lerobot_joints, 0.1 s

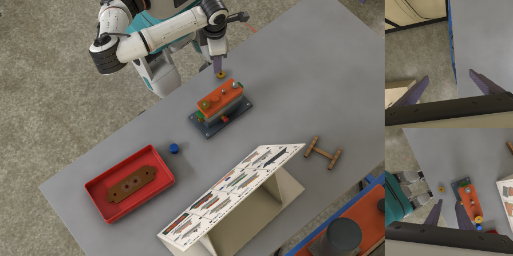R joints 125 36 -97 111 -58 93 17, 361 -124 1073, 0 0 -100, 84 -54 0, 41. L joints -35 134 26 72 129 -86 4, 493 453 1059, 0 0 -100, 0 -100 0, 128. Torso joints 330. Base. Camera 1082 -727 2562, -36 24 -90, 65 76 -6
{"right_j1.pos": 125.3, "right_j2.pos": 36.1, "right_j3.pos": -96.6, "right_j4.pos": 111.5, "right_j5.pos": -58.3, "right_j6.pos": 93.2, "right_j7.pos": 17.3, "right_grip.pos": 32, "left_j1.pos": -35.1, "left_j2.pos": 134.3, "left_j3.pos": 25.8, "left_j4.pos": 71.8, "left_j5.pos": 128.8, "left_j6.pos": -85.9, "left_j7.pos": 3.8, "left_grip.pos": 100, "t1.pos": 329.8, "forward.pos": 0.0, "left.pos": 0.0, "turn_left.pos": 0.0}

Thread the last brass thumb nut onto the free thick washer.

{"right_j1.pos": 123.7, "right_j2.pos": 34.4, "right_j3.pos": -94.9, "right_j4.pos": 112.5, "right_j5.pos": -59.0, "right_j6.pos": 92.7, "right_j7.pos": 11.9, "right_grip.pos": 32, "left_j1.pos": -35.1, "left_j2.pos": 134.3, "left_j3.pos": 25.8, "left_j4.pos": 71.8, "left_j5.pos": 128.8, "left_j6.pos": -85.9, "left_j7.pos": 3.8, "left_grip.pos": 100, "t1.pos": 329.8, "forward.pos": 0.0, "left.pos": 0.0, "turn_left.pos": 0.0}
